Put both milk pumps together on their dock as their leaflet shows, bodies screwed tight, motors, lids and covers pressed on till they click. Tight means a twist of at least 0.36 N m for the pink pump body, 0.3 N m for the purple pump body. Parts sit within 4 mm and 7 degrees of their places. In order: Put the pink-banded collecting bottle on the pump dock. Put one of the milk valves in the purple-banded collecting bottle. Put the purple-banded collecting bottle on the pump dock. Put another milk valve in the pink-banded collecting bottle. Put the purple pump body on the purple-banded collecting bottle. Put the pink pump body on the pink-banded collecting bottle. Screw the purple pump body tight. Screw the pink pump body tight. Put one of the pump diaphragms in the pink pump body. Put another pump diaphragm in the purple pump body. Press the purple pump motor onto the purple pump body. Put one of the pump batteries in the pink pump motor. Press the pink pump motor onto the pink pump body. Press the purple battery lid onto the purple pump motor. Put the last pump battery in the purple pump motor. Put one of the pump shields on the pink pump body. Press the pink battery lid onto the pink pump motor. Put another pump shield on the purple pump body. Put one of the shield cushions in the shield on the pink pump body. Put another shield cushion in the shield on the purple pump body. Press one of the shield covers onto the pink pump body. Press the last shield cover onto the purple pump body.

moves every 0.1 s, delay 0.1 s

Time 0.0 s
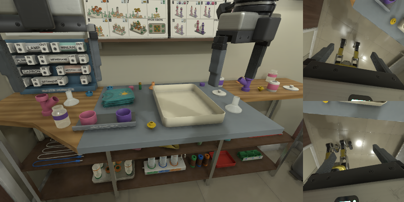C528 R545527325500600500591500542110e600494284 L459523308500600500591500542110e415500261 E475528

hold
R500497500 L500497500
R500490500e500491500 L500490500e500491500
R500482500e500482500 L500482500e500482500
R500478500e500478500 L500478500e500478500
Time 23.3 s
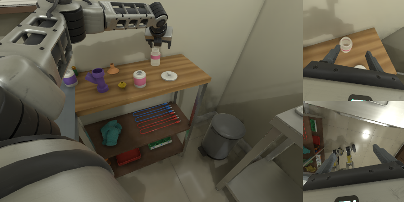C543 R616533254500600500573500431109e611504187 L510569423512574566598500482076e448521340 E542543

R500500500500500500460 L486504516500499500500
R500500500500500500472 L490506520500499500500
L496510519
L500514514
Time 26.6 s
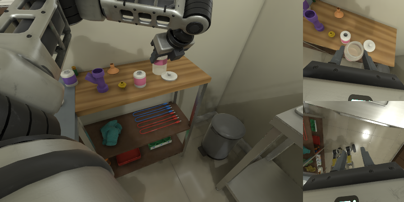C543 R616533254500600500573500431042e611504187 L506557364468574559588500548052e452508338 E542543

L500499494500498500500
hold
hold
L501500500 B499500500
B493500500
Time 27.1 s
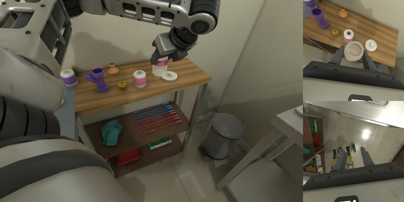C543 R616533254500600500573500431042e611504187 L506556362467574558587500550052e453506338 E542543

B482500500
B469500500
B457500500
B448500500
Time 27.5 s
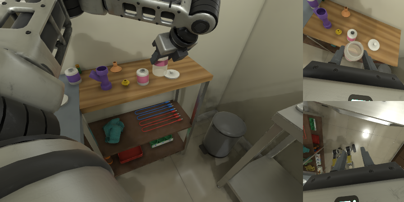C543 R616533254500600500573500431042e609504184 L506557362466574558587500550052e451506335 E542543

B442500500
B439500500
B438500500
B441500501
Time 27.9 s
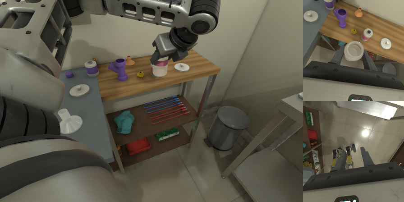C543 R616533254500600500573500431042e609504184 L506556362467574558587500550052e451506335 E542543

B446500501
B454500500
B464500500
B476500500
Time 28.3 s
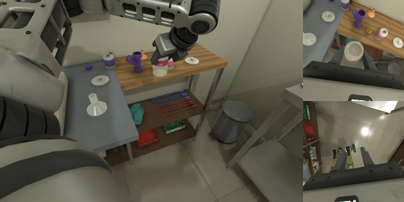C543 R616533254500600500573500431042e610504186 L506556362467574558587500550052e453506337 E542543

B489500500
B495500504
B490500514
B478499526
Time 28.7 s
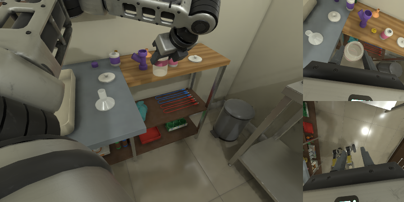C543 R616533254500600500573500431042e610504187 L506557362466574558587500550052e451506336 E542543

R497498499 L497499498 B467499538
B458498549
R499500501 L499499500 B450498558
L499499500 B444497565
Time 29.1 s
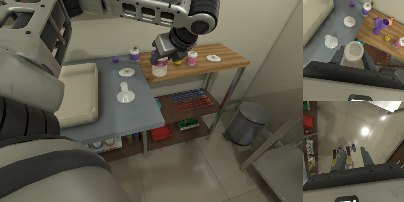C543 R616533254500600500573500431042e610504187 L506557362467574558587500550052e448506334 E542543

B440496571
B438495574
R500500500 L500500499 B438496575
B439496573
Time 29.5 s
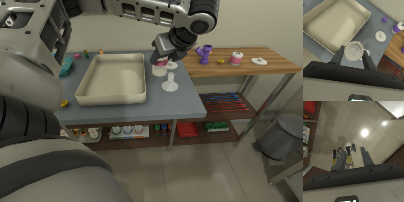C543 R616533254500600500573500431042e610504188 L506556362467574558587500550052e447507334 E542543

B441496570
R501500499 B445496565
B452497557
B460498548
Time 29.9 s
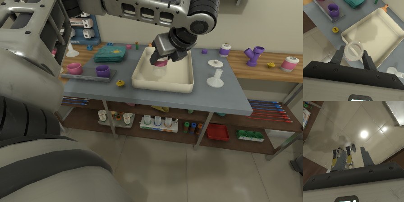C543 R616533254500600500573500431042e610504188 L506556362467574558587500550052e449507335 E542543

L502500501 B469499538
R501501500 B479500526
B489500514
R502501499 L502501500 B499500506
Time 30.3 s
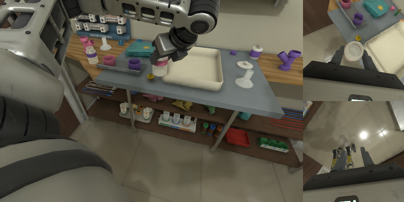C543 R616533254501600500573500431042e611504187 L506556363467574558587500550052e453507338 E542543

B509500508
B519500517
L501501502 B528501528
R500500503 L500501502 B536502537
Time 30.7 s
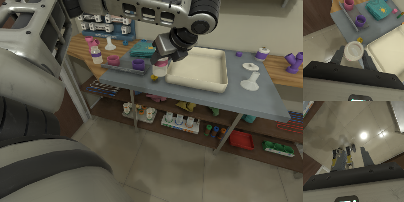C543 R616533254500600500573500431042e613504190 L506556362467574558587500550052e453507339 E542543

B544502545
B551502552
R501501501 B556503557
B561504562
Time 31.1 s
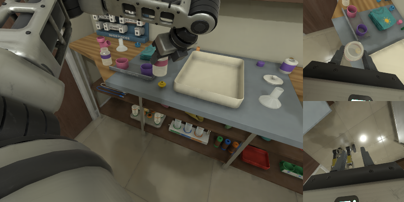C543 R616533254500600500573500431042e614504192 L506556362467574558587500550052e452507339 E542543

L499500500 B564504566
L499500501 B566504568
L499500500500499500500 B567504568
B567504567
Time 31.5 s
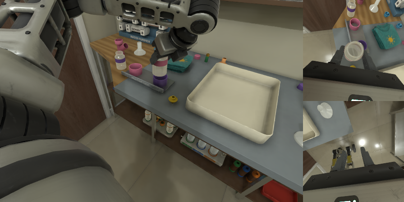C543 R616533254500600500573500431042e614504193 L506556362467574558587500550052e452507339 E542543

B565504565
B561504561
B556503557
B550502551
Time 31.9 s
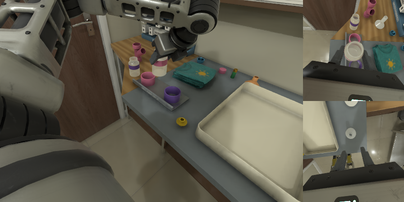C543 R616533254500600500573500431042e614504192 L506556362466574558586500550052e452507339 E542543

B543502544
B535501536
L500499500 B527501527
L501499499 B518500518
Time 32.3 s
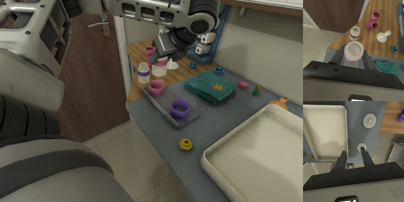C543 R616533254500600500573500431042e612504189 L506557362466574558586500550052e453507338 E542543

R500500498 L501500499500501500500 B508500509
hold
R499499498
hold
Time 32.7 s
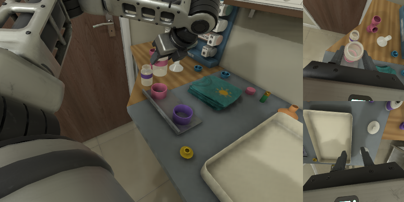C543 R616533254500600500573500431042e611504187 L506557362467574558587500550052e453507338 E542543

L501500500
hold
hold
hold
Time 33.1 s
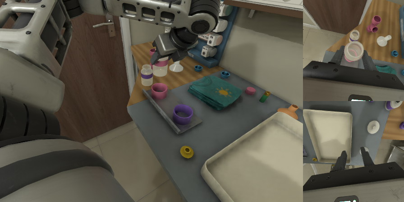C543 R616533254500600500573500431042e611504187 L506556362467574558587500550052e453507338 E542543

L500507501e501497499
L500515502e503497499
L500522502e504502501
L501526503
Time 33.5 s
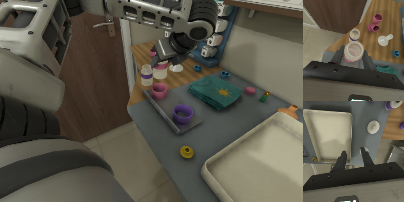C543 R616533254500600500573500431042e611504187 L506562363467574558587500550052e454506338 E542543

L501527503499500500500
L500525502
L500523501
L500522500
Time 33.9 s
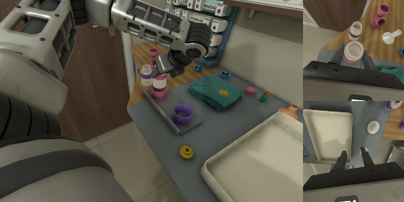C543 R616533254500600500573500431042e611504187 L507574364466575557587501550052e456511339 E542543

L500521500
L500519500
L500514500
L500510500
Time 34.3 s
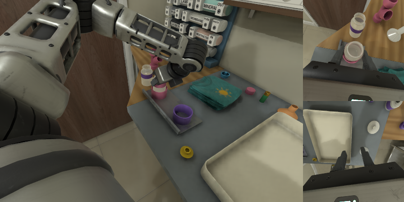C543 R616533254500600500573500431042e611504187 L506582364466575557587501550052e458515340 E542543

L500507500
L500504500
L500502500
hold
hold
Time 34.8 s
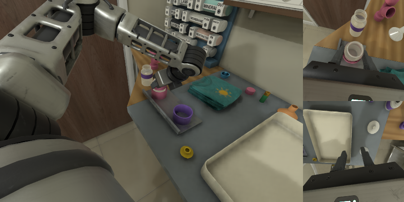C543 R616533254500600500573500431042e611504187 L507583364466574558587500550052e458516341 E542543

R505500490499507500500e498498491 L500501500
R511499478498515499500e496495482 L500500500499501499524
R517498468498523498500e493493474
R521498461497528498500e491493470 L500499500499500500500
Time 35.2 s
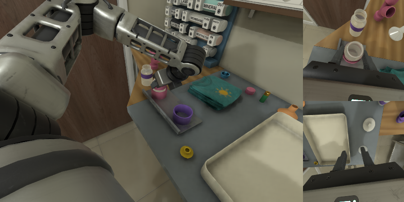C543 R621533245502600498557497418042e609502179 L507583364467575557587500549076e458516340 E542543

R523499457497530498500e493500471 L500492500
R524500456497531497500e495508473 L501484500
R524502456497531497500e496512475 L502475497
R525504456497531496500e495510477 L502467496499501500500
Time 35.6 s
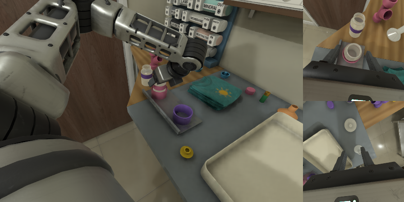C543 R631533226503600492513492401042e607505167 L507577364467575557587501549076e457513340 E542543

R527508456496531495500e493507478 L501466500494502499500
R528511456497531495500e493507480 L498470507489504498500
R530515458497531495500e495512482 L492478519484508496500
R531520458497530494500e498516486 L486487529480510495500
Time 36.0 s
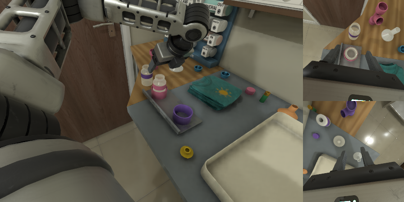C543 R644538207504599486465489407042e604509158 L506564367474585547590505542076e449509338 E542543

R532525460497528494500e500524488 L482497536478511494500
R533528463498527494500 L481504536477513493500
R533533465498525494500 L482512531478514492500
R533535468498523494500 L484517523480513491500
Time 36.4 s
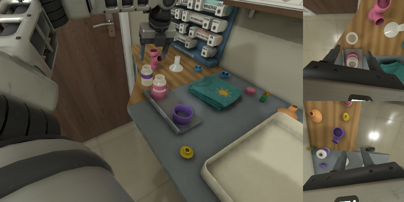C543 R658550190506598481429491430042e604518154 L498565382490598518597506523076e440514338 E542543

R533538471498522494500 L487517514484511492500
R533540473499520494500 L492514507488508494500
R532541475499518494500e506509507 L497508502494504497500
R531540478499516494500e508509511 L499502500498502499500
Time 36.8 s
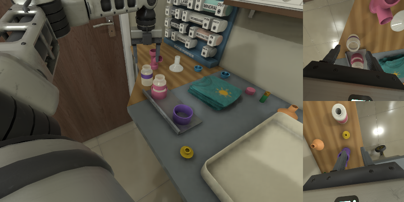C543 R672567177507597477410496456042e605522155 L494571386500600500599500510076e440518338 E542543

R526534483499512496500e507506513
R519525489500508497500
R510513495500504497500
R504504500
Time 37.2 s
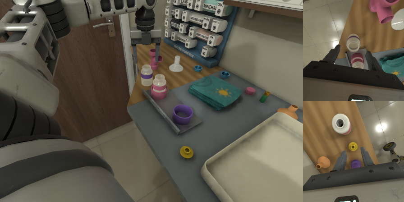C543 R680579171507597475405500470042e608524160 L494571386500600499600500510076e440518338 E542543

R501500501
hold
R500501500
R500507499 L500503500
R501514498 L501506500501499500500
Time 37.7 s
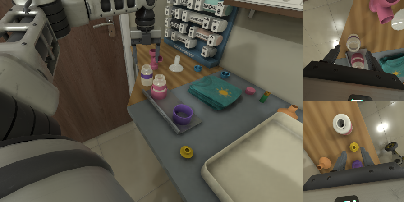C543 R680579171508597475405500469042e608524160 L494571386500600499600500510076e440518338 E542543

R502519497500500501500 L501510500
R501521498 L500514500
R500518499 L500520500
R500515499 L499523500
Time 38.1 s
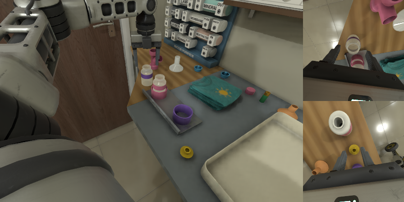C543 R681588170507597475405499469042e609526161 L494576386500600500599500510076e439521339 E542543

R500511499 L500523500
R500507500500500500460 L500520500
R500503501500500500460 L500515500
R500501500500500500469 L500509500500500500460
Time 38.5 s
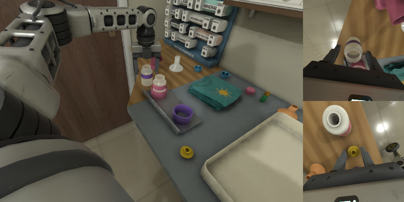C543 R681592170507597475405499470017e609527161 L494586386500600500599500510076e439524339 E542543

R500500500 L500504500500500500460
L500501500501500500460
L500500500500500500490
R500499500 L500500500500500500490
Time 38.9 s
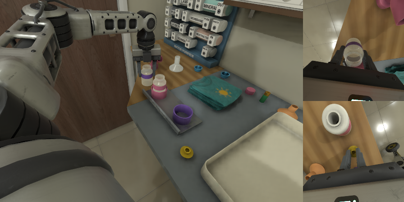C543 R681592170507597475405499470016e609527161 L494587386500600500599500510052e439524339 E542543

R500496500 L500500500500500500490
R500491500 L500499500
R500484502 L500494500e501495500
R499479503 L501486500e500492499
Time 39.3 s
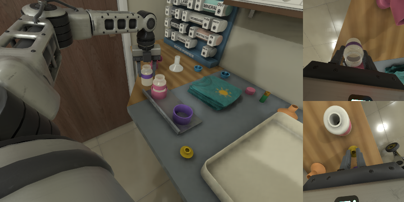C543 R681589170507597475405499470016e609526161 L494587386500600500599500511052e439523339 E542543

R499479503 L502474498500502500500e500490499
R499483502 L503464495500503500500
R500491501 L508456490500507500500
L513453484500511500500
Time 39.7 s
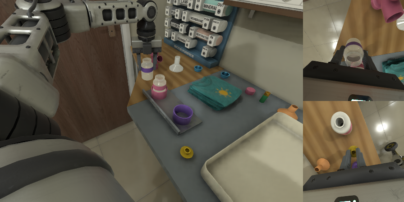C543 R680581172507597475405499469016e609524160 L495574384500600500600500507052e439518338 E542543

R500500501 L518454478500514501500
L522458473500517501500e510481498
R500500500 L527468467500520500500e512483499
L530481462499522500500e513489500
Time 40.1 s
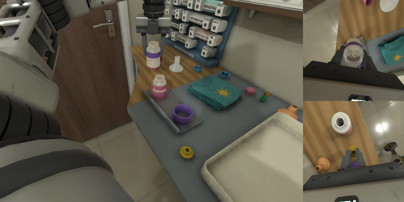C543 R680581172507597475405499469016e609524160 L504555374500600501599500483052e443511337 E542543

L531497458499522500500e513494501
L530510456500520500500
L527520456500518500500
L523527456499516500500
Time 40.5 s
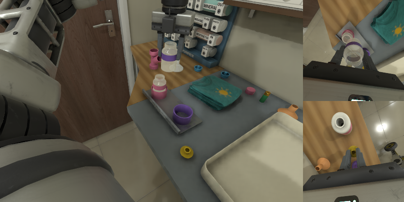C543 R680581172507597475405499470016e609524160 L517555355500600501588501453052e448510338 E542543

L519530456499513500500
L516529457499511499500e512503502
L512524464499509499500
L507517473500506500500
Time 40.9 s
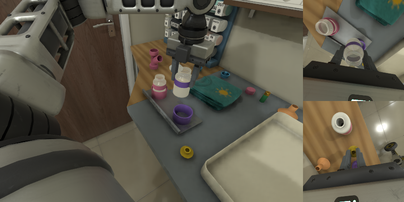C543 R680580172507597475405499470016e609524160 L525567336500600501577500436052e454512339 E542543

L503509485500503500500
L501503496
hold
hold
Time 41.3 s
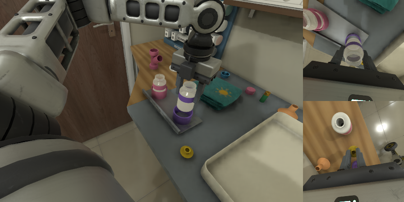C543 R680580172507597475405499470016e609524160 L526571330500600501574500433052e455512340 E542543

L499502500
L499505500499500500500
L499509501
L499512501
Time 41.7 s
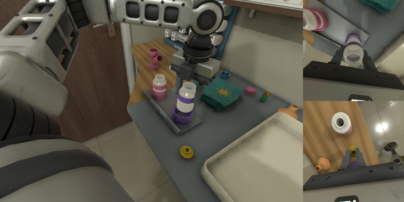C543 R680580172507597475405499470016e609524160 L526572330500600500574500433052e455513340 E542543

L499516500
L499519500
L499519500
L500518500
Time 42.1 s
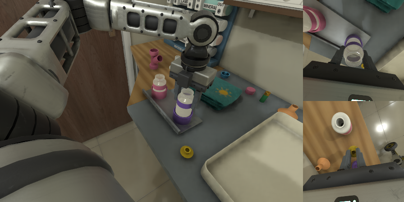C543 R680580172507597475405499469016e609524160 L526580331500600499574500433052e455517340 E542543

L500513500
L500508500
hold
L500501500500500500525
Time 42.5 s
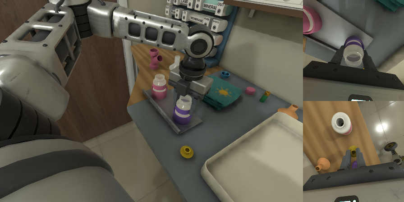C543 R680580172507597475405499470016e609524160 L526585331500600500574500433052e455519341 E542543

hold
hold
hold
L500498500
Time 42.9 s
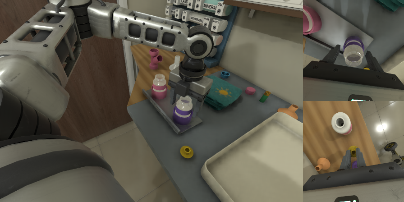C543 R680580172507597475405499470016e609524160 L526585331500600500574500433077e455519341 E542543

L500491500
L500481499
L500470498500502500500e497485497
L498462495500505500466
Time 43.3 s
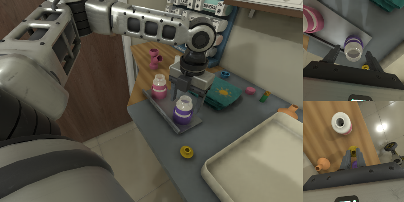C543 R680580172507597475405499470016e609524160 L526577330500600500573500432077e454515340 E542543

L497461488500512500500
L496467480500519500500
L498479473500525500500
L499492468500530500500
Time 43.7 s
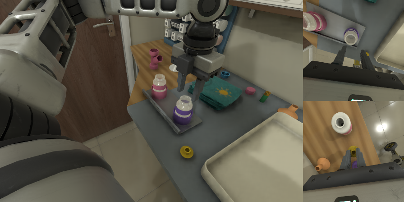C543 R680580172507597475405499470016e609524160 L524563322501600500553500415043e454510339 E542543

L500506466500532500500e511498500
L501517465500532501500e516500501
L501526464500531501500
L500531465499530500500
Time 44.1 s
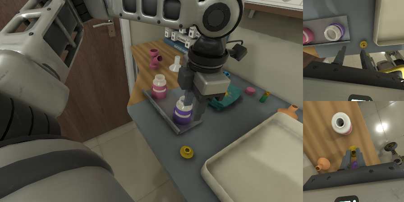C543 R680581172507597475405499470016e609524160 L525570306500600500506500400043e461511339 E542543

L498529470499524499500
L497522477500517499500
L498512487500509500500
hold
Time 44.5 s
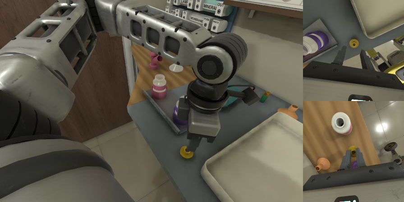C543 R680581172507597475405499470016e609524160 L524579296500600500479500402043e467515340 E542543

hold
hold
R495488504501498500500 L500507501
R488475509501496501500 L500514501
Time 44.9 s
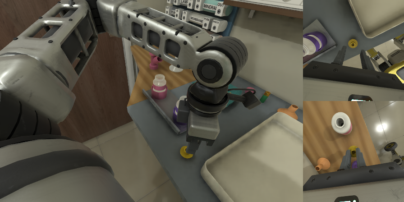C543 R679579172508597476405500468016e608524159 L524581296500600500479500402043e467516340 E542543

R481463513500495502500 L499519501
R477456516500494502500 L500521501
R475454520500492503500 L500519501e502507501
R474456522500491503500 L500515501e501504501
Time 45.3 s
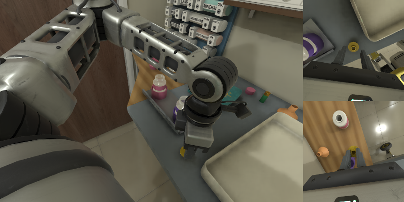C543 R670560179508597477409498459016e606522155 L524589297500600500479500402043e468520341 E542543

R477464520500492503500 L500509501
R481473517501493503500 L500505500
R483478516501493503500e499488502 L500503499
R481476520501492503500e496477502 L500502500500499500460
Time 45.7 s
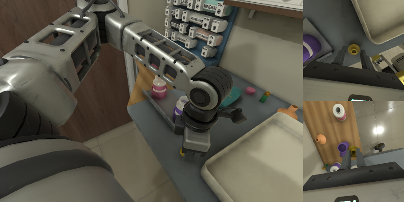C543 R661547187507598479414495449016e605519156 L524592297500600500479500402043e468521341 E542543

R474471527501489503500e494470503 L500502500500499500460
R468469532501486504500e493468505 L500501500500500500472
R465471536502483504500e493470507
R464476540502482505500e495474511 L500498500
